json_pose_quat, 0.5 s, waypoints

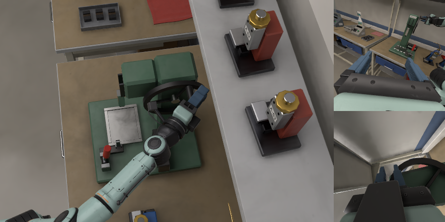R 194 -760 1268, 70 -71 -6, 0 8 -100, 25. L 247 60 1159, 38 -90 -20, -92 -39 2, 94. Camera -361 -520 2413, 41 -10 -91, -17 -98 3
{"right": {"position": [0.194, -0.760, 1.268], "rotation": [0.279, -0.256, 0.680, -0.628], "gripper": 0.025}, "left": {"position": [0.247, 0.060, 1.159], "rotation": [0.356, 0.650, -0.420, 0.524], "gripper": 0.094}}

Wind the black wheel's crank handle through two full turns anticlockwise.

{"right": {"position": [0.195, -0.652, 1.247], "rotation": [0.280, -0.258, 0.679, -0.628], "gripper": 0.023}, "left": {"position": [0.247, 0.061, 1.159]}}
